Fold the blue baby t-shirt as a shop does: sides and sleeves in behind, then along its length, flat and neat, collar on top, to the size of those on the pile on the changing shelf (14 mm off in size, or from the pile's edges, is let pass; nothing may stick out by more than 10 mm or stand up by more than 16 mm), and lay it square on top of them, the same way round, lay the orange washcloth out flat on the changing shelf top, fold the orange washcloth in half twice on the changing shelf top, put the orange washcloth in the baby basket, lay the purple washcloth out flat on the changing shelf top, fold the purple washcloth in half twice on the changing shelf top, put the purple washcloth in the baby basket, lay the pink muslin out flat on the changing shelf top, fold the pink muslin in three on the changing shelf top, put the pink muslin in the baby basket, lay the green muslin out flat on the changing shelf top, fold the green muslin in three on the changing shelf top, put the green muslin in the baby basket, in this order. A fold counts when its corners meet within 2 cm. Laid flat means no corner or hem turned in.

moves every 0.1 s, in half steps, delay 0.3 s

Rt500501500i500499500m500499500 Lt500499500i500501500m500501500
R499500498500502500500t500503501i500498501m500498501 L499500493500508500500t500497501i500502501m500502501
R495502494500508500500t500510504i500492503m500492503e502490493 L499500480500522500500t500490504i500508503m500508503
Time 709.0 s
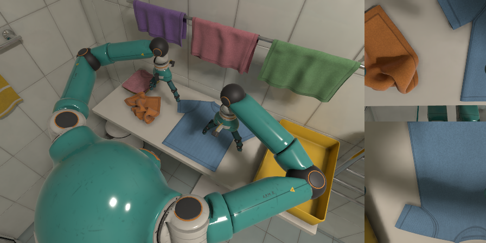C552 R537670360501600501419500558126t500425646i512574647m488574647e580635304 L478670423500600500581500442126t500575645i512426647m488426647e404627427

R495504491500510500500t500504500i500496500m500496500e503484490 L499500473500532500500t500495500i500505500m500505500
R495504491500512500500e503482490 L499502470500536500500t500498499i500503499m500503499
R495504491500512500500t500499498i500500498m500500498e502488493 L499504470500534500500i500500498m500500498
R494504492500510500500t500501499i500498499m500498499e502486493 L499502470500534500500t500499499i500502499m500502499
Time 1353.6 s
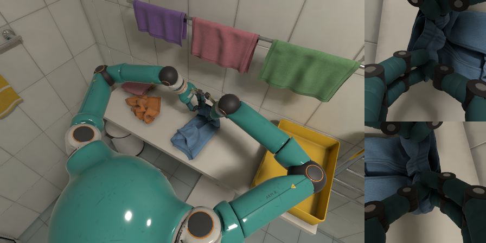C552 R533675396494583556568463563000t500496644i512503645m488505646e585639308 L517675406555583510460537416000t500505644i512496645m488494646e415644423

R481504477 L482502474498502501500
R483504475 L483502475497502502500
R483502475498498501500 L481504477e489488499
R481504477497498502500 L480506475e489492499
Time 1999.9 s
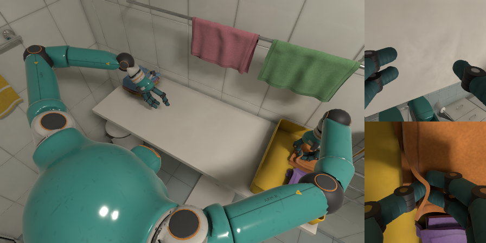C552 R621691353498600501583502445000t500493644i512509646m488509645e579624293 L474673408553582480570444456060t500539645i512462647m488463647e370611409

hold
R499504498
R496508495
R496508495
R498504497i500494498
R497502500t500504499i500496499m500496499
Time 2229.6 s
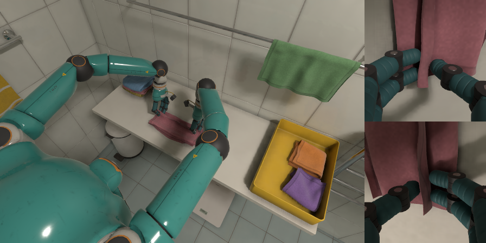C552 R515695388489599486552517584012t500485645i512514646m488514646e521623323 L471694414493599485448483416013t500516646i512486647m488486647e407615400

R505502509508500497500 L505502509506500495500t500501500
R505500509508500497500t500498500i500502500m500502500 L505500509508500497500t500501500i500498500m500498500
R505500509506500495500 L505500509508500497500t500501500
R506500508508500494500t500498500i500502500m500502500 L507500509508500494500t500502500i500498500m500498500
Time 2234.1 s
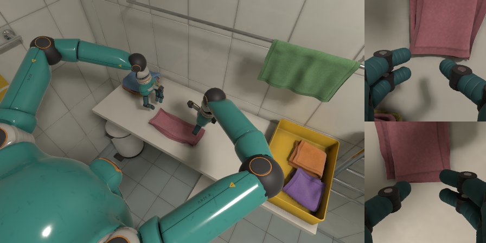C552 R517679380485597521553489584030t500476645i512523647m488523647e542609296 L467679415517599502451510413030t500524646i512477647m488477647e385600403

R496500498498500497500t500499500i500501500m500501500 L500498497496462501500t500501500i500499500m500499500
R494500499496500498500 L500498497496462501500e509488495
R496500501496500498500t500499500m500501500 L500498497494462502500i500499500
R496502501496500498500 L499498498493464501500
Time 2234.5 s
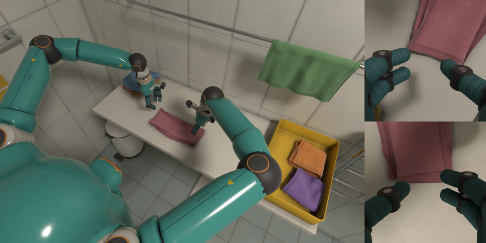C552 R516679380486597519553491585032t500475645i512524647m488524647e541609298 L466678414516599503477506403032t500525646i512476647m488476647e386598403

R494502499t500499500i500501500m500501500 L499500498494464499500t500501500i500499500m500499500
R494500499496502498500 L499498498496462501500
R496500498t500499500m500501500 L499498496496462501500i500499500
R496502498498500497500 L501500494496462501500
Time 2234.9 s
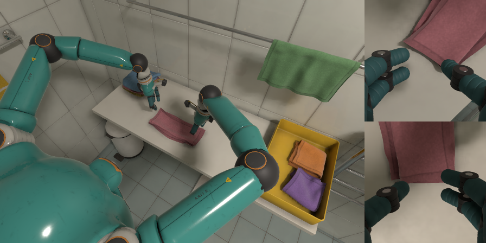C552 R515679380488598516553493585034t500474645i512525647m488525647e540609300 L466678414515599503508501400034t500526646i512475647m488475647e387596402

R496504498498500497500t500499500i500501500m500501500 L501500494496462501500t500501500i500499500m500499500e508488494
R494502499496500498500 L499500496496462501500
R494500499496500498500t500499500i500501500m500501500 L499498496496462501500t500501500i500499500m500499500
R494502499496500498500 L499502496494462499500
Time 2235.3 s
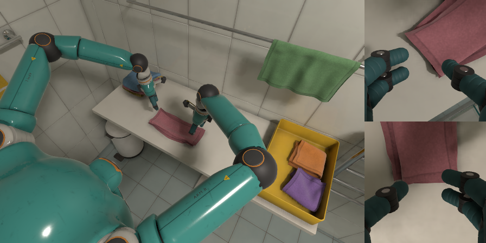C552 R514680379490599514553493585036t500473645i512526647m488526647e539608301 L466678413513599503536498407036t500527646i512474647m488474647e389595401

R497500500t500499500i500501500m500501500 L500500497494464499500t500501500i500499500m500499500
R496502498499500498500 L498500497496462501500
R494502499496500498500t500499500i500501500m500501500 L499500496494462502500t500501500i500499500m500499500
R494502499496500498500 L501500494494462502500e508488494
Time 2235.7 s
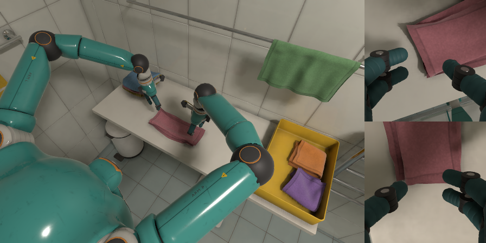C552 R513680379491599511553495585038t500472646i512526647m488527647e538608302 L466678412512599503561495421037t500528646i512473647m488474647e390593400

R496502498496500498500i500501500m500501500 L499500496496462501500m500499500
R496502498496500498500 L501500494497462502500
R494500499494500499500t500499500i500501500m500501500 L499500496495464504500t500501500i500499500
R494502499 L498502494497462505500
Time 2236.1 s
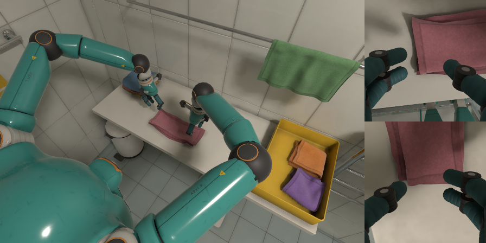C552 R512680379492599509553496585039t500471646i512527647m488528647e537608304 L466678411510600502581494442039t500529646i512472647m488473647e391591399

R496504498496500501500 L499502493497462505500m500499500
R495504497494500499500 L500502490497462505500
R495504497494500499500i500501500m500501500 L498504491497462505500t500501500i500499500
R496504498496500501500 L498506491497462505500
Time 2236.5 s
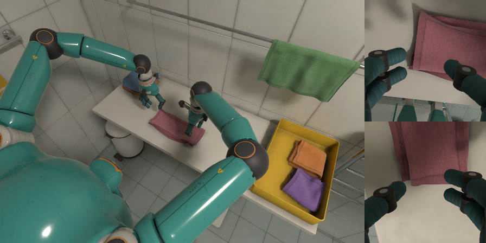C552 R511681378493600506553499585041t500470646i512528647m488528647e536608306 L465678410506600502594495467041t500529646i512472647m488472647e394590398

R495506497494500502500t500499500 L500506490497464505500m500499500e517492492
R493506498493500501500 L500506490498464507500e520490489
R493504498494500499500i500501500m500501500 L500506490498462507500t500501500i500499500
R495506497494500499500 L498508488497462505500
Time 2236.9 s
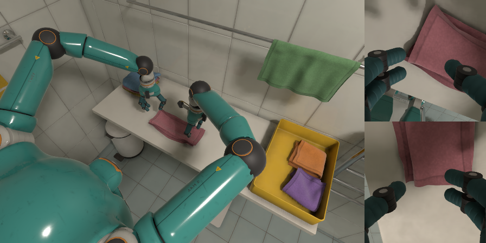C552 R510681378493600502553502585042t500470646i512529647m488529647e535608307 L465679408502600501600498492042t500530646i512471647m488471647e396590397

R495508497t500499500 L497510490497462505500m500499500
R495508497496500501500 L498510491497462505500
R496506498496500501500i500501500m500501500 L500510490497462505500i500499500
R496508498494500499500 L498512491497462505500
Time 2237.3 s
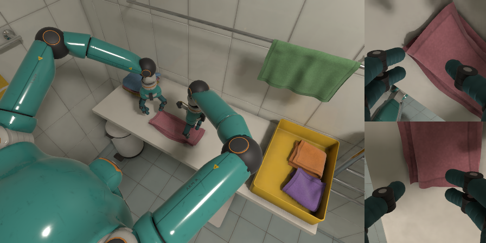C552 R509683377492600497553507585043t500469646i512530647m488530647e533609309 L465681406497600498597503523043t500531646i512470647m488471647e400589396

R496508498494500499500 L498512491497462505500
R496508498494498499500 L499512493497462505500
R496510498494498502500t500499500i500501500m500501500 L499512493497462505500t500501500i500499500m500499500
R497510500494500502500 L498514494497462505500
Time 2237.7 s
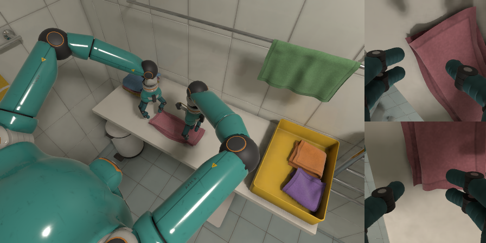C552 R508684376492599494553509584045t500469646i512530647m488530647e532610311 L464683404494600495587508549044t500531646i512470647m488470647e403589395

R497510500494500499500 L498514497497462505500e515502496
R499512498494500499500 L499514498497462505500
R499514498 L500514500497466505500
R500518500497500500500 L500520500497478502500
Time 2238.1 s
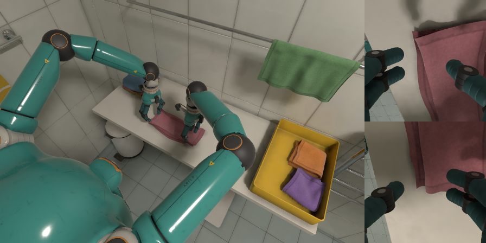C552 R507686376491599490552513584046t500468646i512531647m488531647e531612312 L464685402492599491571512569045t500532646i512469647m488470647e404590395

R500524500 L500526500
R500528500 L499528498
R500526500 L500524500t500501500m500499500
R500518500 L500518500
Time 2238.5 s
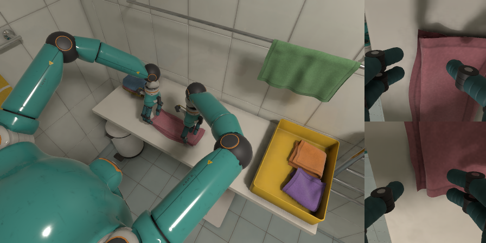C552 R507690376492599486552516584046t500468646i512531647m488531647e530615314 L464690402492599486552516584046t500532646i512469647m488469647e407593395

R500512500498500501500 L500512500498500501500
R501508502497500502500 L500508500497500502500
R500506500497500502500 L500506500
R500504500497500502500 L501504502497500502500
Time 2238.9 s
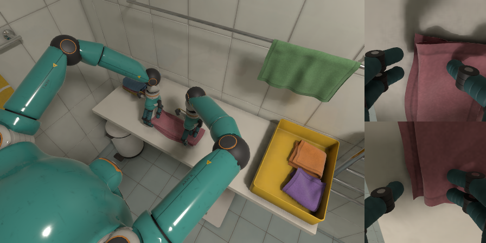C552 R507695376492599486552516584046t500468646i512531647m488531647e530617315 L464694402492599486552516584047t500532646i512469647m488469647e408595395

hold
R498502501498500501500 L500502500
hold
R500500500
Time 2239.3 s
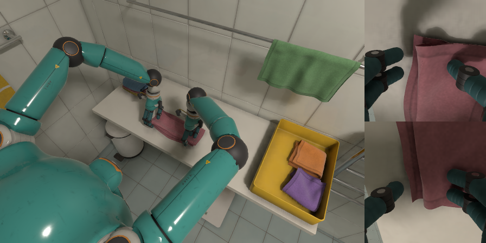C552 R507696376490598484552519583046t500468646i512531647m488531647e529619316 L464695402490598484552519583047t500533646i512469647m488469647e409597396

Rm500501500
R499500498 L499500498
R494500489 L494500489
R488500479 L488500479
R484500474 L483500472
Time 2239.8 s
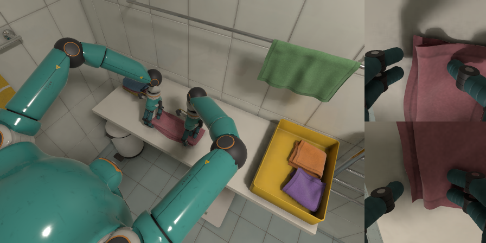C552 R507696376489598483552520583046t500468646i512531647m488531647e529619316 L464695402490598484552519583047t500533646i512469647m488469647e409597396

R483500472e510484487 L483500472
R483500472 L484500474
R484500474 L484498474
R484502474 L483500472
